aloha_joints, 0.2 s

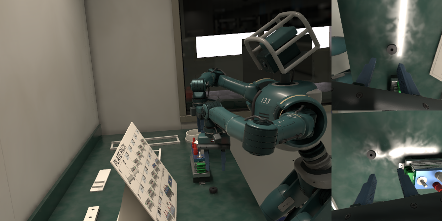R joints 112 48 -96 123 -72 91 -117, 356 -164 912, 0 0 -100, -20 98 0, 44. L joints 100 55 -89 130 -80 93 154, 337 185 875, 0 0 -100, 98 -20 0, 44. Torso joints 254. Base. Camera 461 1409 1365, 3 -98 -21, -100 -1 -8
[1.745, 0.951, -1.561, 2.262, -1.391, 1.622, 2.682, 0.40, 1.956, 0.842, -1.681, 2.149, -1.258, 1.581, -2.045, 0.40, 0.254, 0.000, 0.000, 0.000]

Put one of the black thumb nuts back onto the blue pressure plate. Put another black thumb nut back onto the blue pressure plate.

[1.704, 0.962, -1.587, 2.258, -1.450, 1.594, 2.663, 0.40, 1.937, 0.889, -1.685, 2.178, -1.283, 1.581, -2.211, 0.40, 0.254, 0.000, 0.000, 0.000]
